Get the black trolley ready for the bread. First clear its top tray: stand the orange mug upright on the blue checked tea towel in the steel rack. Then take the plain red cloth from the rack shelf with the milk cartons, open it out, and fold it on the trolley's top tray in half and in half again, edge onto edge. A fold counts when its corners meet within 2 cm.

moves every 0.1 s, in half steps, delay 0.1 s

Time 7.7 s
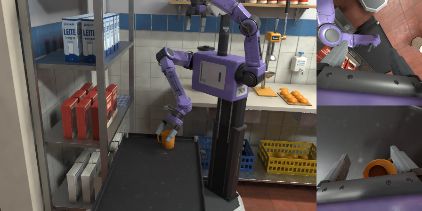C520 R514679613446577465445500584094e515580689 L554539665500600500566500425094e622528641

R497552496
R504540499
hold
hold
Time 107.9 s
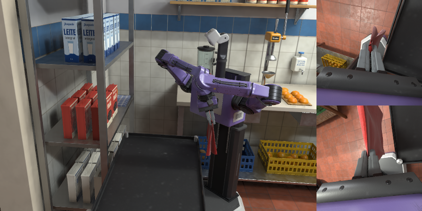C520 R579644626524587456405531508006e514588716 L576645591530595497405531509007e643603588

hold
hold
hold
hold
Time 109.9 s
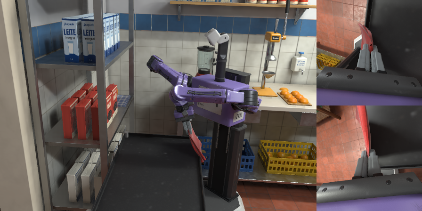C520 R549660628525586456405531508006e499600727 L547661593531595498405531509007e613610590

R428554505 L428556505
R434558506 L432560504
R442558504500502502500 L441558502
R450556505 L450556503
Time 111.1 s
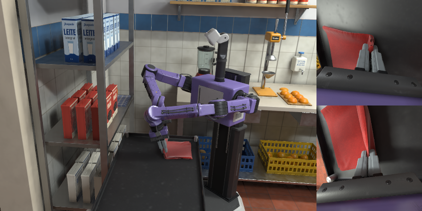C520 R520689630524587456405531509008e490617733 L517690595531595498405531509017e583630606

R484498501499500508500 L482498501500500510500
R474490501501500516500 L472492501501500516500
R462484503502500524500 L460486503502500524500
R454478504503500528500 L454478502501500528500
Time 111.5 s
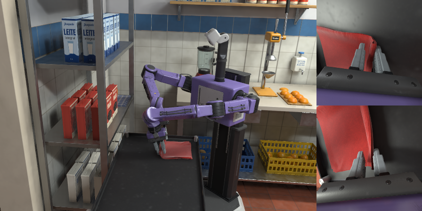C520 R516690631520588456404527509022e490616733 L513691595527596498404527509022e581632608

R454458504501500530500 L454458504502500532500
R462438503502500532515 L462436503502500532514
R478416504503500530500 L478416502503500530500
R497404505503500526522 L496404503503500526534
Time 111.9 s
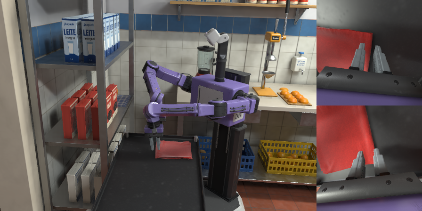C520 R508683631504590457401508509036e493608734 L505685596508600499401508510024e584629605

R513396504502500520500 L513396504502500520500
R523394504501500516512 L523394504501500516512
R525408504502500512500 L523408506500500512500
R521430502502500510500 L519430503502500510500
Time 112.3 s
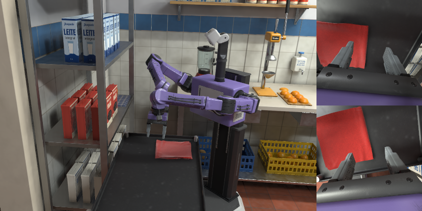C520 R509665632491590458401494509070e499598736 L506666597494600500401494510070e593621598

R512462500 L513462502
R504484499
L500498500
hold
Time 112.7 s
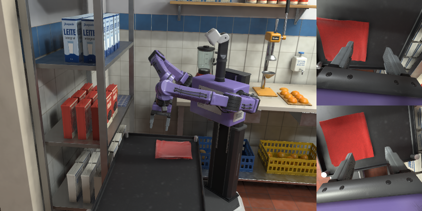C520 R512655632487590459401489509070e502593736 L509657597489599501401489510070e597617596

hold
hold
hold
hold
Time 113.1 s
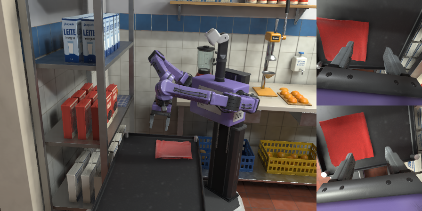C520 R511655633487590459401490509070e502593736 L508657597489599501401489510070e597617596

hold
hold
hold
hold
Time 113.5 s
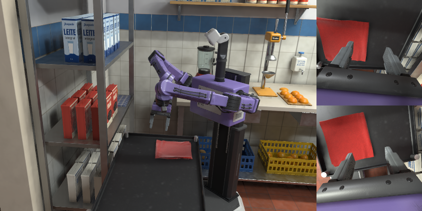C520 R511655633487590459401490509070e502593736 L508657597489599501401489510070e597617596

hold
hold
hold
hold
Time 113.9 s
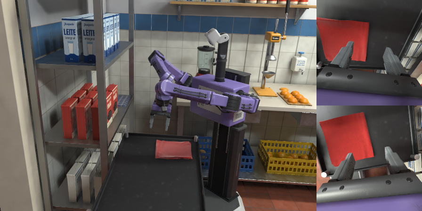C520 R511655633487590459401490509070e502593736 L508657597489599501401489510070e597617596

hold
hold
hold
hold
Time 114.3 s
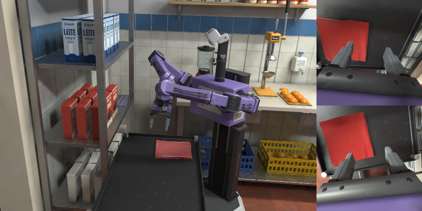C520 R511655633487590459401490509070e502593736 L508657597489599501401489510070e597617596

done
